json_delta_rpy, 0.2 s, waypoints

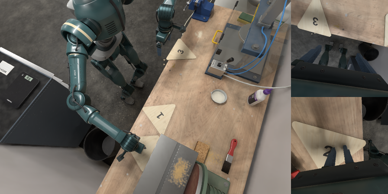R 507 -538 898, 0 -1 -100, -100 0 0, 24. L 416 9 1088, 0 0 -100, 0 -100 0, 110. Camera 633 -510 1752, -24 28 -93, 88 47 -8

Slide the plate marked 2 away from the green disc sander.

{"right": {"position": {"x": -9.4, "y": -0.6, "z": -4.0}, "rotation": {"roll": -0.1, "pitch": 0.3, "yaw": 0.0}}, "left": {"position": {"x": 0.1, "y": -0.4, "z": 0.1}}}
